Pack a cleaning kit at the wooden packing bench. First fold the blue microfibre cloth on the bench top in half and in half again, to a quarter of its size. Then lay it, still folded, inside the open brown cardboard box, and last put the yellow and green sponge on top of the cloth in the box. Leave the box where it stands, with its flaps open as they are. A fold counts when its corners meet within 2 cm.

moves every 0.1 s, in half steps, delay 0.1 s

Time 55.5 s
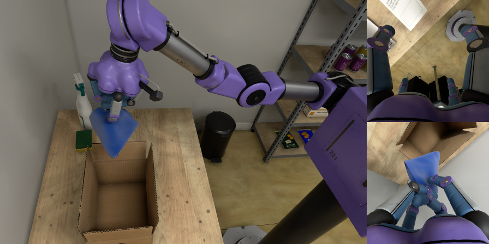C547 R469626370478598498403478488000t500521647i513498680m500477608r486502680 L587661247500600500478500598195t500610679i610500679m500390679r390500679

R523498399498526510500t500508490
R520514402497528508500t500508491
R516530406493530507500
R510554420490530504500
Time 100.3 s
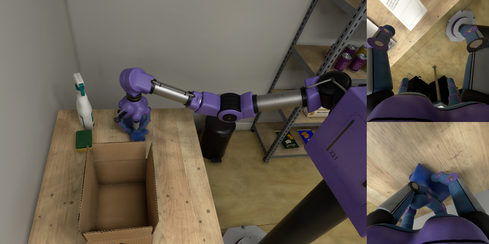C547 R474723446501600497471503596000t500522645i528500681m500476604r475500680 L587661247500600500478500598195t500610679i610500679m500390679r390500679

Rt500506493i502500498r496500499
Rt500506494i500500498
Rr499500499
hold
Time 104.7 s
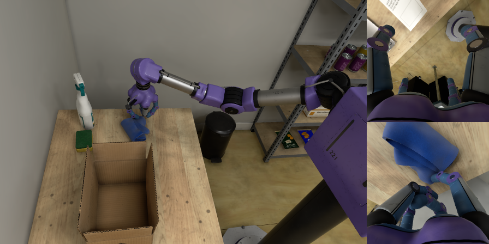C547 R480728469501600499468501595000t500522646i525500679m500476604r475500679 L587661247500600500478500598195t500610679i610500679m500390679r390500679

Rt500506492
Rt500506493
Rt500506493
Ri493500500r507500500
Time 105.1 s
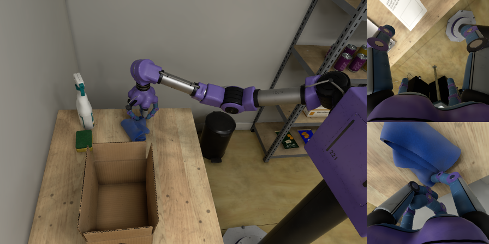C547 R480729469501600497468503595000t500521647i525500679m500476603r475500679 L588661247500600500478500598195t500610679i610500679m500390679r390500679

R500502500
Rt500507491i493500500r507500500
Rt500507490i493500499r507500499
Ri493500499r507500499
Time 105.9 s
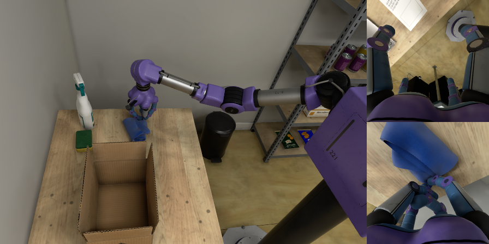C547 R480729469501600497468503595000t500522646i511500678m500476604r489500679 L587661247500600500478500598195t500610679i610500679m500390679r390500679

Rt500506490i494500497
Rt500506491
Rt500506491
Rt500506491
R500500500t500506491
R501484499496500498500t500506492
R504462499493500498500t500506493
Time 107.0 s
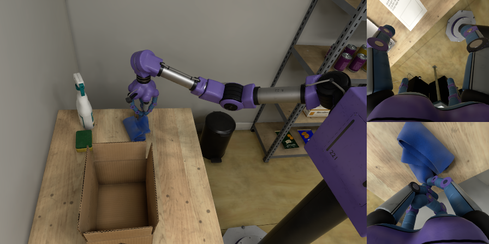C547 R481717468503600491468510594000t500522645i510500678m500476604r489500679 L587661247500600500478500598195t500610679i610500679m500390679r390500679

R498426480489500500500t500506490
R494426476487502501500
R495448483t500506492
R497478494496500498500t500506493
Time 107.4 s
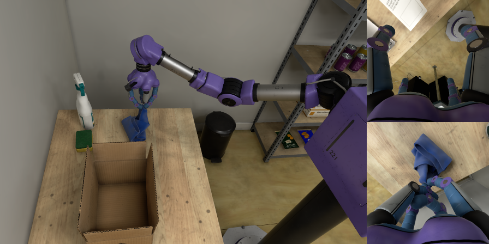C547 R480702463502598483469517594000t500522643i510500678m500476603r489500679 L587661247500600500478500598195t500610679i610500679m500390679r390500679

Rt500506493
Rt500506493
hold
Rt500506490
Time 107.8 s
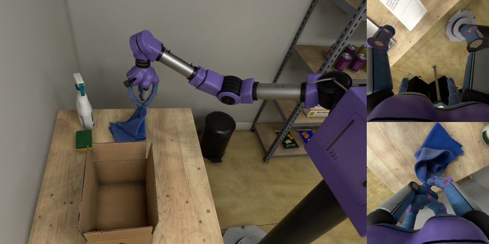C547 R480701463503598482469518593000t500522645i510500678m500476604r489500679 L588661247500600500478500598195t500610679i610500679m500390679r390500679

hold
hold
hold
Rt500506492
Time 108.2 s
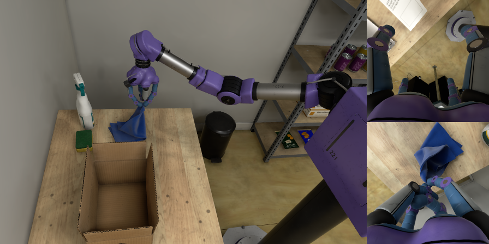C547 R480701463503598482469518593000t500522643i510500678m500476604r489500679 L587661247500600500478500598195t500610679i610500679m500390679r390500679

R501502501t500506493
R519514515506498503500t500506493
R544530533511494506500t500506494
R558544542514492503500t500506493
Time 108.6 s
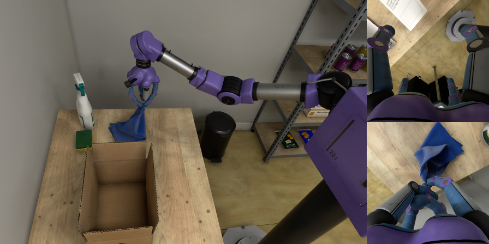C547 R482703465501599485468515593000t500522645i510500678m500476604r489500679 L587661247500600500478500598195t500610679i610500679m500390679r390500679

R555550544514490500500t500506490
R547556538513490499500t500506491
R541558535510492499500t500506490
R533558529507494499500
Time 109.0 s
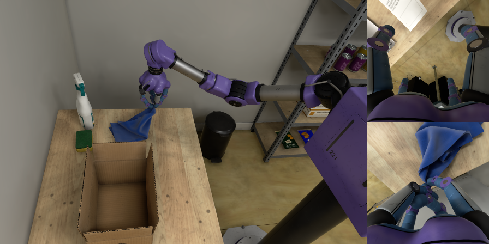C547 R494713474500600495461505592000t500522644i510500678m500476604r489500679 L588661247500600500478500598195t500610679i610500679m500390679r390500679

R529558525506494500500t500506492
R523554519507492502500t500506493
R519548515507492502500t500506493
R510532507t500506493
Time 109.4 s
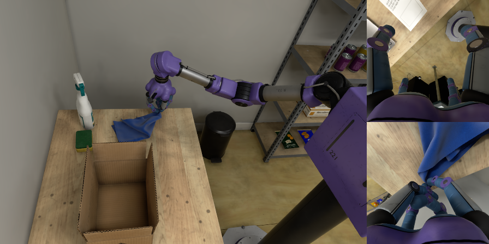C547 R499725479500600500456500590000t500522645i510500678m500476603r489500679 L588661247500600500478500598195t500610679i610500679m500390679r390500679

hold
R501502501t500506490
hold
hold
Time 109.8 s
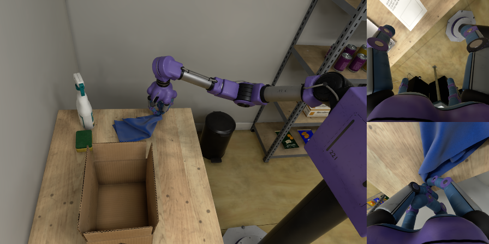C547 R500728480500600501456499590000t500522644i510500678m500476604r489500679 L587661247500600500478500598195t500610679i610500679m500390679r390500679

hold
Rt500506492i507500501r493500501
Rt500506493
Rt500506494i507500501r493500501
Rt500506494i507500501r493500501
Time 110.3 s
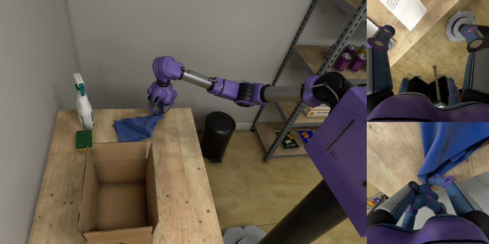C547 R500728480500600501456499590000t500522645i516500679m500476603r483500679 L587661247500600500478500598195t500610679i610500679m500390679r390500679

Ri507500500r493500500
Rt500506490i507500500r493500500
Rt500506491
Rt500506491
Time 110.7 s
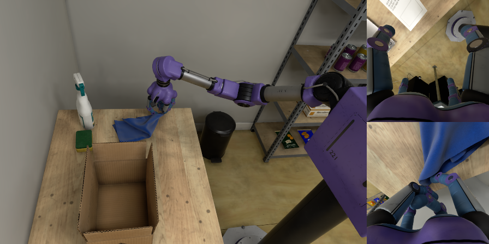C547 R500728480500600501456499590000t500522644i523500679m500476604r476500679 L587661247500600500478500598195t500610679i610500679m500390679r390500679

Rt500506491r499500500
Rt500506492
hold
Rt500506493
R499496499501498501500t500506493
R494474497503496503500t500506494
R485450492506492503500
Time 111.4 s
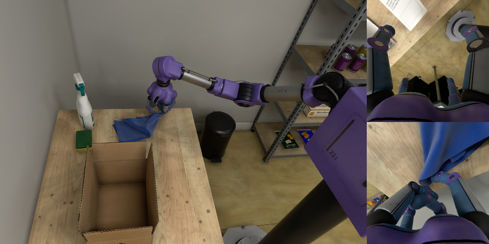C547 R500727480499600501455498589000t500522646i524500679m500476603r475500679 L587661247500600500478500598195t500610679i610500679m500390679r390500679

R465442483506484503500t500506493
R446450474504474502500
R432466468504470502500
R428480464503470503500t500506491
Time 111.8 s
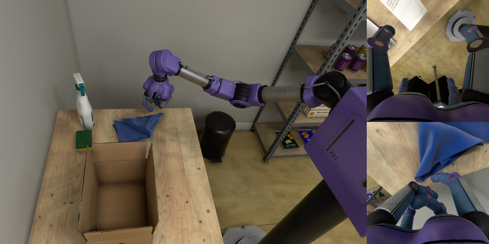C547 R491716476497600504443495582000t500522647i524500679m500476604r475500679 L587661247500600500478500598195t500610679i610500679m500390679r390500679

R426490462503470503500t500506491
R426494465503472503500t500506491
R429500465504472504500
R430504466504472504500t500506492
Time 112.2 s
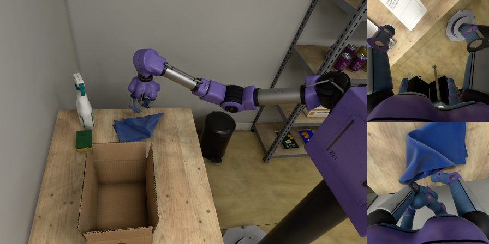C547 R476714469496600504427494568000t500522646i524500679m500476603r475500679 L587661247500600500478500598195t500610679i610500679m500390679r390500679

R432514465504472504500t500506493
R436518467503474506500t500506494
R460514480501484504500t500506493
hold
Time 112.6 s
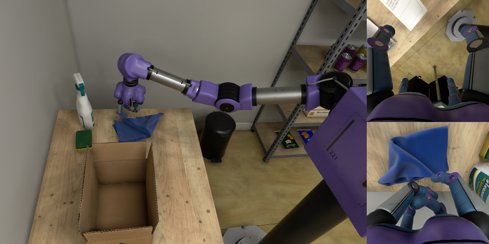C547 R462717462494600504415492552000t500522647i524500679m500476604r475500679 L587661247500600500478500598195t500610679i610500679m500390679r390500679

Rt500506491
Rt500506490
R500502500501500501500
Rt500506492
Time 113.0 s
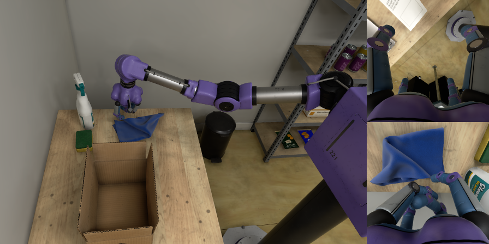C547 R462717462493600505415491552000t500522645i525500679m500476604r475500679 L587661247500600500478500598195t500610679i610500679m500390679r390500679

R500508500500500500500
R501522499497500497500
R503530497496500496500t500506494
R503530497497500494500t500506493
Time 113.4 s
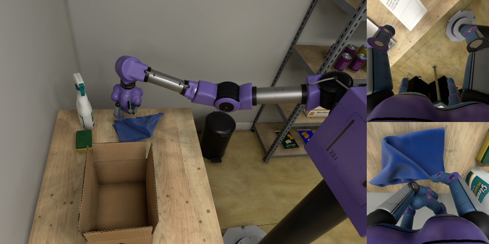C547 R462720461494600504415493552000t500522647i525500679m500475603r475500679 L587661247500600500478500598195t500610679i610500679m500390679r390500679

R503526500497500494500
R500524500t500506491
R499518501499500499500t500506490
R500508500499500499500
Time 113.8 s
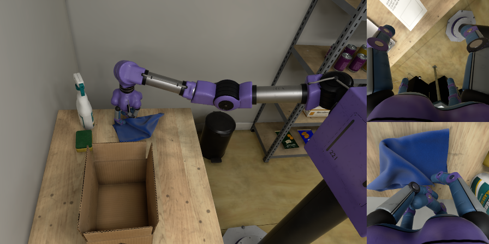C547 R462726461497600502414496552000t500522646i525500679m500476604r475500679 L587661247500600500478500598195t500610679i610500679m500390679r390500679

Rt500506492
hold
Rt500506494
Ri493500500r507500500
hold
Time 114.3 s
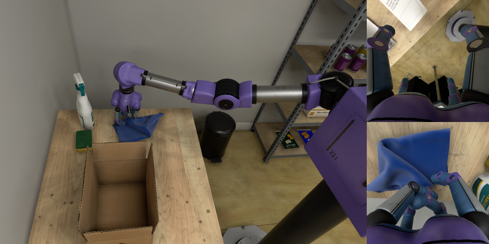C547 R462726461498600502415497552000t500522647i524500679m500475603r475500679 L587661247500600500478500598195t500610679i610500679m500390679r390500679

Ri493500500r507500500
Rt500506490i493500499r507500499
Ri492500499r508500499
Rt500506491i491500498r509500498
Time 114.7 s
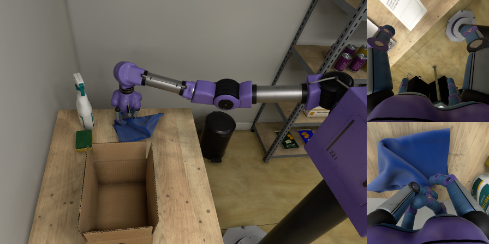C547 R463726461498600502415497552000t500522646i516500679m500476604r484500679 L587661247500600500478500598195t500610679i610500679m500390679r390500679

Ri490500496r510500496
Rt500506493i493500497r507500497
Rt500506493
hold
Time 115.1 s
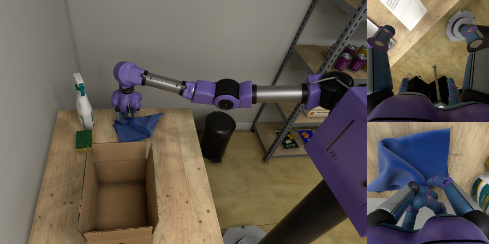C547 R463726461498600502415497552000t500522646i511500678m500476604r489500678 L587661247500600500478500598195t500610679i610500679m500390679r390500679

Rt500506491
hold
Rt500506491
R501490499t500506491
R509470495501500501500
R517452492501500504500t500506492
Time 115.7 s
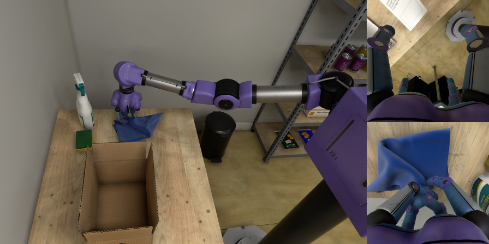C547 R463725461497600502415497552000t500522644i511500678m500476603r489500679 L587661247500600500478500598195t500610679i610500679m500390679r390500679

R524446488501500504500t500506493
R532446484501500501500t500506493
R538446479503500500500t500506493
R533458483t500506491
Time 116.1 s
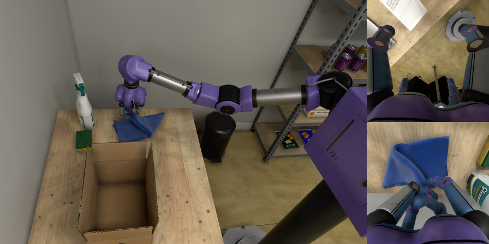C547 R468713458494600503415493552000t500522645i511500679m500476604r489500679 L587661247500600500478500598195t500610679i610500679m500390679r390500679

R517480492
hold
R499500499499500499500t500506491
Rt500506492
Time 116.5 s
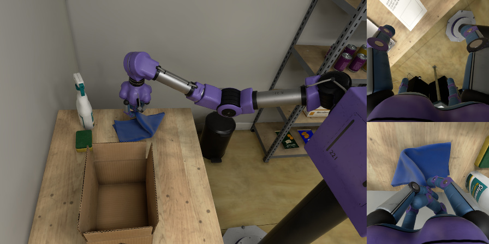C547 R472710457494600504415493552000t500522644i511500679m500476603r489500679 L587661247500600500478500598195t500610679i610500679m500390679r390500679

hold
R500500500t500506493
Rt500506493
R504496499501502501500
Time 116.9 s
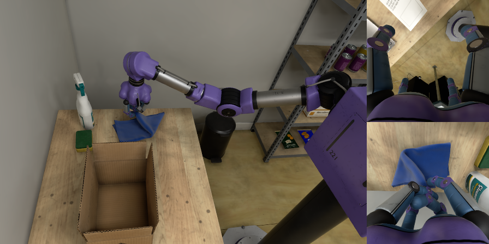C547 R472709456494600504415493552000t500522645i511500679m500476603r489500679 L587661247500600500478500598195t500610679i610500679m500390679r390500679

R520486492507508507500t500506491
R537474484515514516500
R549470482518520522500t500506491
R552474482519522523500t500506491
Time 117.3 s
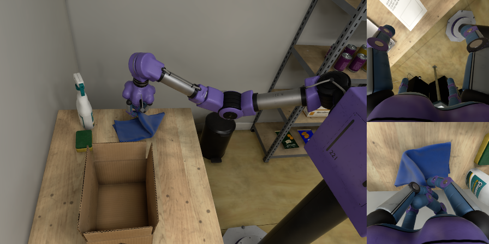C547 R477705454486598512420482557000t500522644i511500678m500476604r489500679 L588661247500600500478500598195t500610679i610500679m500390679r390500679

R553482483518524522500t500506492
R554486485516526520500
R554490488516526520500t500506493
R554494491516528520500t500506493
